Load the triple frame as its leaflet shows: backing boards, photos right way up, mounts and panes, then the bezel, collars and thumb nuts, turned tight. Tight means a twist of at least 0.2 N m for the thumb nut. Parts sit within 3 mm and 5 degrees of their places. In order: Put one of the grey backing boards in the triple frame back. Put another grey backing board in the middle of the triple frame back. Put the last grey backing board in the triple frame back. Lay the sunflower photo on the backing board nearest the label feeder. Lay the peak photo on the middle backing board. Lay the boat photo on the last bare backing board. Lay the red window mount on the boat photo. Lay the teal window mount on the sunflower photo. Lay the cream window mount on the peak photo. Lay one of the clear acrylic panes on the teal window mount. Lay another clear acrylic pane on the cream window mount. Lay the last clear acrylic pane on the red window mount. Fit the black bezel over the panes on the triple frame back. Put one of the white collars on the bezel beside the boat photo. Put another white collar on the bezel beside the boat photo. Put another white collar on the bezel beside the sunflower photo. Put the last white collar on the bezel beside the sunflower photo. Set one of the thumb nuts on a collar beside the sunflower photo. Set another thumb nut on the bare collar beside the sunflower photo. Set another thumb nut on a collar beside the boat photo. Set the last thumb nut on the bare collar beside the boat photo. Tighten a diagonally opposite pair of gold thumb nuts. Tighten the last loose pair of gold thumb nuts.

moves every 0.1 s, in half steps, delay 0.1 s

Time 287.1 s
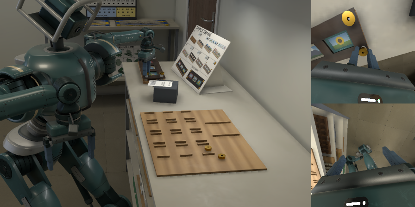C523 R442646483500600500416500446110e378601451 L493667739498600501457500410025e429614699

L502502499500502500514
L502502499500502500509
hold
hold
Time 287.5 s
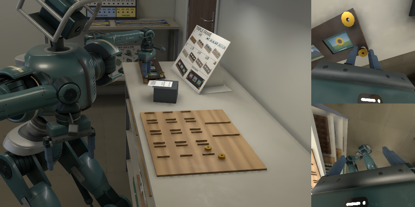C523 R442646483500600500416500446110e378601451 L493667739498600501456500410034e429614699

L499484498
L501452497
L505426484
L513416457e496474497
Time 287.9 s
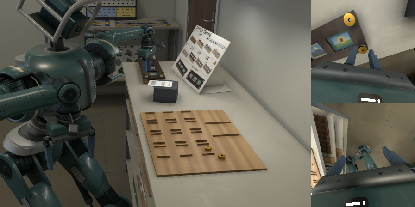C523 R442646483500600500416500446110e378601451 L493661739498600501456500410034e429612698

L525434428500500500505
L536464406
L543488393500500500497
L544500392
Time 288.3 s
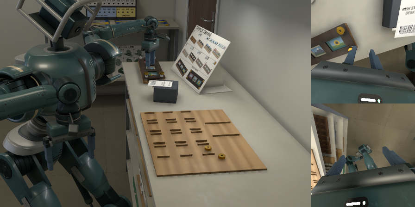C523 R442646483500600500416500446110e378601451 L499649723498600501456500410039e428607698

L545504394e524504507
L548504395e535508511
L548502390
L543502389
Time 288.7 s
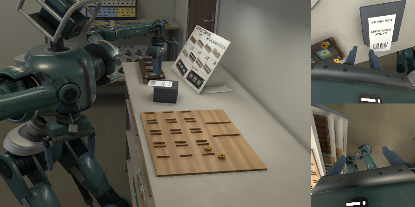C523 R442646483500600500416500446110e378601451 L508650700498600502456501410036e433608699

L539502391498502501500
L540502392
L540502392e573502509
L537498392e580504505
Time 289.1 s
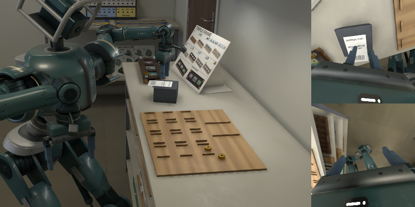C523 R442646483500600500416500446110e378601451 L516650677498600501456500410036e444606701

L538496389e593506500
L541496385e607508493
L545496385e619510482
L544500392e617518474
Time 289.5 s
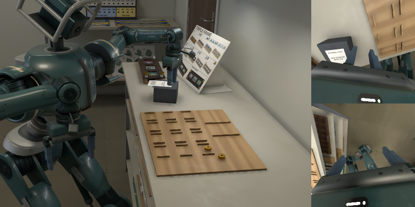C523 R442646483500600500416500446110e378601451 L524649653498600501455500410036e464607701

L542502396
L541502394499502498500
L539500395
L540496392
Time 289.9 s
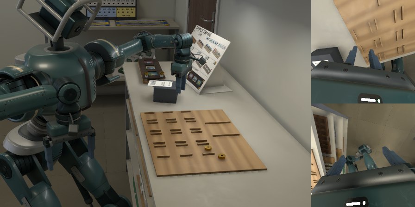C523 R442646483500600500416500446110e378601451 L533650631498600501455500411036e489611692

L541496390
L543498389
L543500389
L542502391e570506406
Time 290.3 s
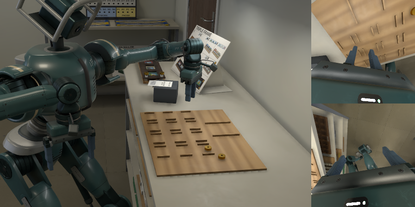C523 R442646483500600500416500446110e378601451 L541649608498600501455500411036e510616675

L542504391e560490404
Re500504500 L544504392e549478406
L546504391e544484399
L546502391497502499500e536490394
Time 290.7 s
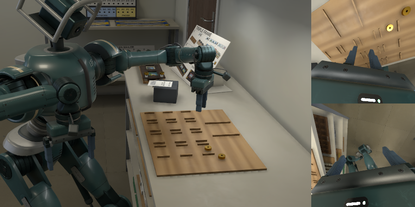C523 R442646483500600500416500446110e378601451 L550650585498600501455500411036e523615654

Re500500500 L542504391e527492393
L543504393
L539510395
L534522398499502498500
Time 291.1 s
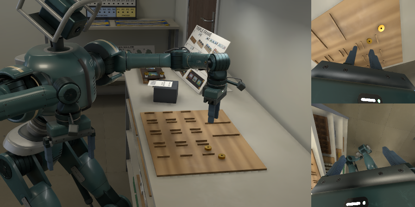C523 R442646483500600500416500446110e378601451 L558650562497600501454500411036e529613631

L527548411
L524578435
L516590462
L507582483
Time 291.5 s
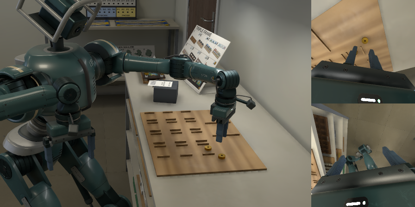C523 R442646483500600500416500446110e378601451 L563662545498600501453500411036e528615611

L502554495
L502526499
hold
hold
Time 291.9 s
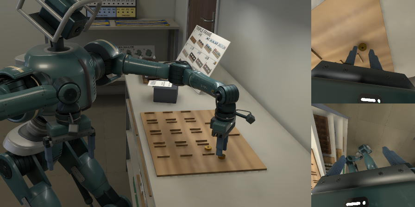C523 R442646483500600500416500446110e378601451 L563671543498600501453500412036e528620609

hold
L501504502500494500503
L503508501500486500500
L503514501500484500500
L500518500500486500496
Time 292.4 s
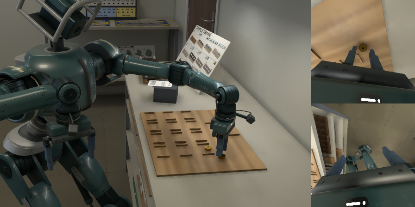C523 R442646483500600500416500446110e378601451 L563672544498600500457500409039e528621609

L500522500
L500520500
L500514500
L500508500
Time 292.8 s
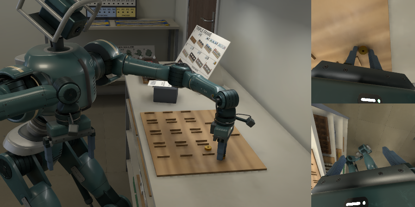C523 R442646483500600500416500446110e378601451 L564676544498600500463500407035e527623609

hold
hold
L500500500500498500481
hold
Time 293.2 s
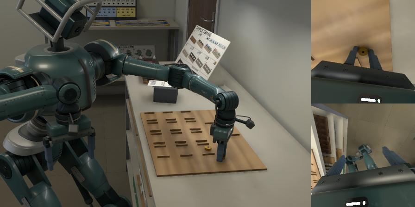C523 R442646483500600500416500446110e378601451 L564677544498600500463500407035e527623609

L500500500500500500500
hold
hold
hold
L502472499
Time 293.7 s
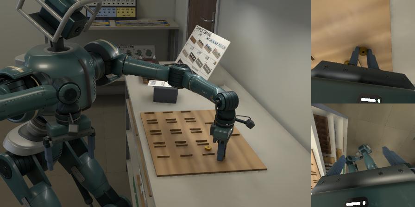C523 R442646483500600500416500446110e378601451 L564677544498600500464500407024e527623609

L502442499500500500490
L501418497
L502420499
L502446499
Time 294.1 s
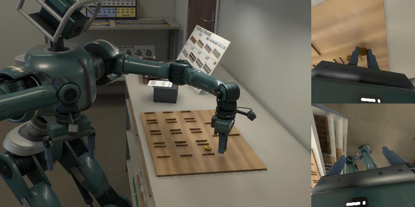C523 R442646483500600500416500446110e378601451 L564667543498600500464500407024e528618609

L500480500
hold
hold
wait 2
B498502502
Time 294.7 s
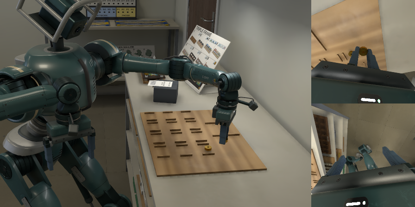C523 R442646483500600500416500446110e378601451 L564660543498600500464500407023e528615608

B494508508
B488516517
B482523525
B478528531
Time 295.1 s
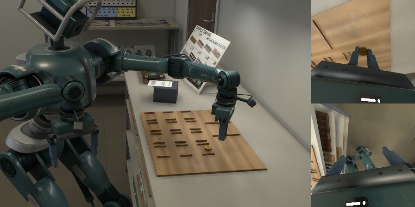C523 R444646489500600500417500444110e380601454 L564661553498600501467500406023e527615614

B476531534
B476531534
B477529532
B481525527
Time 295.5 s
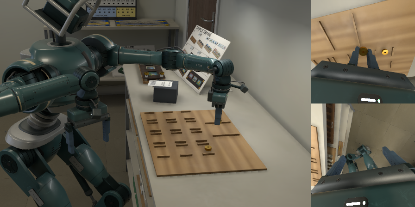C523 R451646509500600500423500436110e390601467 L564661585498600500476500403023e521615641

B486518519
B492510511
B497504505
B497506507
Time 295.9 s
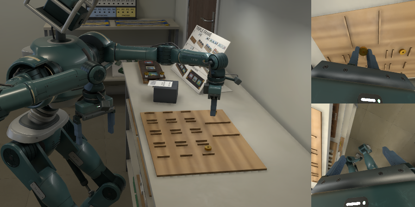C523 R453646520500600500427500432110e396601476 L563660601498600500481499402023e516615658

B493514513
B488523521
B485529527
B483531531
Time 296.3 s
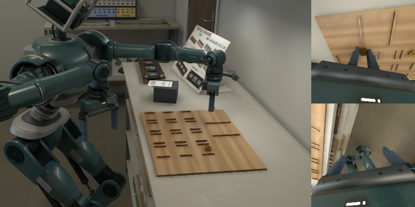C523 R456646529500600500430500429110e400601482 L562660615498600500485500401023e513615667

B482532532
B483532530
B485529527
B488523522
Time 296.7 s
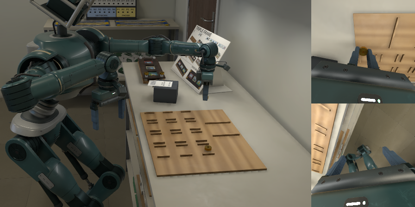C523 R461646549500600500436500423110e409601497 L559660644498600500494500400023e505615692

B492515516
B496507508
hold
hold
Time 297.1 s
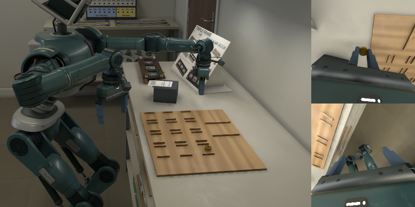C523 R463646558500600500440500420110e414601505 L557661657498600499498499400023e500615705

hold
hold
L492492527
L483486557
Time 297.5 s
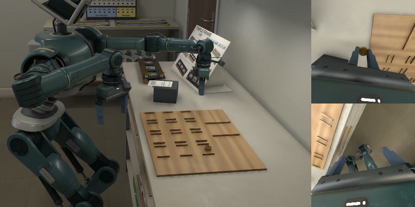C523 R463646557500600500440500420110e414601505 L556660656498600500498500400023e500615704

L474488587
L467496599
L464500607
L464500610
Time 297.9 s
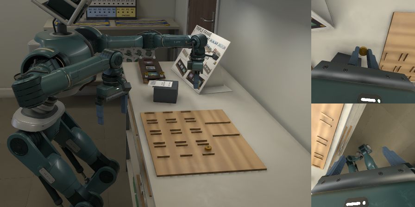C523 R463646557500600500440500420110e414601505 L551659675499600500498500400023e496615721

L466500611
L471498611
L472496613
L473494614
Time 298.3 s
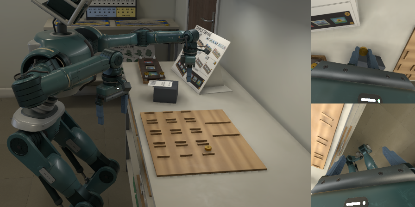C523 R463646557500600500440500420110e414601505 L545658699498600500498499400023e486616739

L473496614
L472500613
L466500611
L463498608
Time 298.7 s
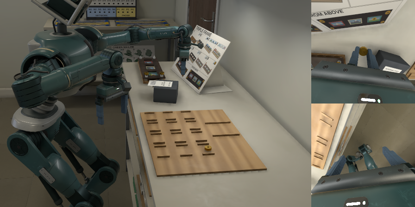C523 R463646557500600500440500420110e414601505 L539658723498600500498499400023e474616752

L461500605
L461502605
L459502606
L454502604
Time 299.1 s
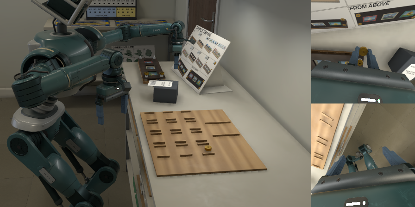C523 R463646557500600500440500420110e414601505 L531658745498600499498499400023e461615761

L446502599
L439502598
L436500596
L431498596
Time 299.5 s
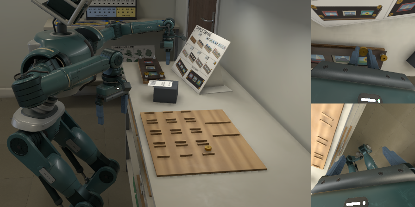C523 R463646557500600500440500420110e414601505 L520659766498600500498500400023e447614767

L428496598
L428496598
L428500598e447496508
L430504599e459500504
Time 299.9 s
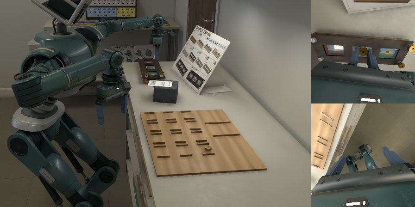C523 R463646557500600500440500420110e414601505 L505658787498600499498499400023e433611770

L434504597
L434502592
L433502590
L431502591
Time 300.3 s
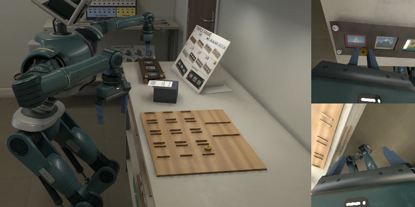C523 R463646557500600500440500420110e414601505 L491659807498600499498499400023e426611771

L436504584
L443508571
L461524546
L481538519
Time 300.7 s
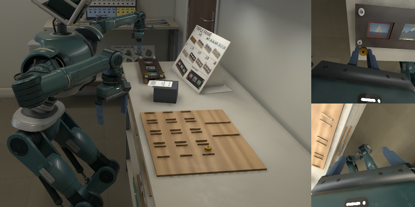C523 R463646557500600500440500420110e414601505 L478660824498600499498499400023e425610771

L496530505
hold
hold
hold
hold
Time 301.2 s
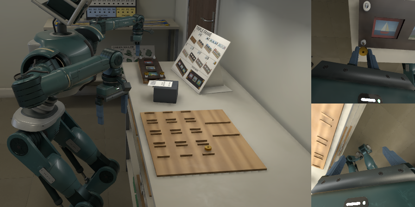C523 R463646557500600500440500420110e414601505 L477665825498600500498500400023e424610771

hold
L502500499
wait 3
L517500502
L531500504
L526504502
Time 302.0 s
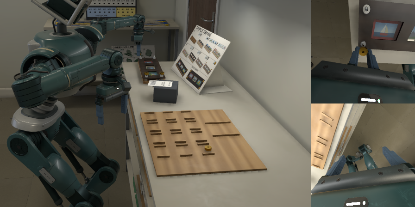C523 R463646557500600500440500420110e414601505 L480665825498600500498500400023e426611771

L510504502
L499504503
L498504501
L498506501
